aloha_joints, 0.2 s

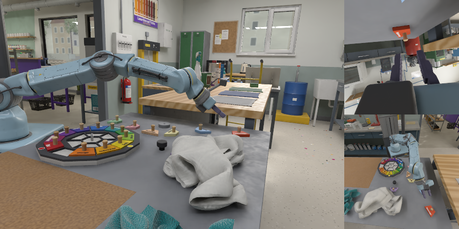R joints -14 70 -50 47 70 41 126, 906 -12 84, 77 4 -64, -5 100 0, 29. Torso joints 440. Base. Camera 734 -825 268, -2 97 -23, 100 3 3
[-0.247, 1.222, -0.876, 0.812, 1.217, 0.708, 2.202, 0.40, 0.440, 0.000, 0.000, 0.000]

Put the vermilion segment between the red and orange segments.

[-0.201, 1.279, -0.816, 0.707, 1.343, 0.561, 2.169, 0.40, 0.440, 0.000, 0.000, 0.000]
